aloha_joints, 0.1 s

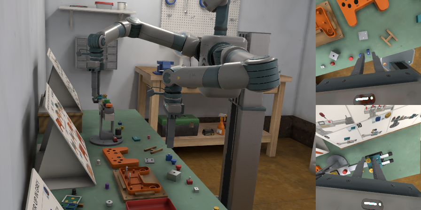R joints 106 11 -111 80 110 -75 78, 656 -3 168, 0 0 -100, -23 -97 0, 29. L joints 73 92 -87 142 79 -81 -126, 327 434 72, 0 0 -100, 5 -100 0, 29. Torso joints 658. Base. Camera 491 1651 503, -9 -97 -22, -100 8 6
[1.280, 1.603, -1.518, 2.477, 1.382, -1.416, -2.203, 0.23, 1.858, 0.184, -1.945, 1.404, 1.914, -1.314, 1.359, 0.23, 0.658, 0.000, 0.000, 0.000]

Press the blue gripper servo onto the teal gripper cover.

[1.256, 1.599, -1.539, 2.470, 1.348, -1.388, -2.193, 0.19, 1.858, 0.184, -1.945, 1.403, 1.914, -1.314, 1.358, 0.23, 0.658, 0.000, 0.000, 0.000]
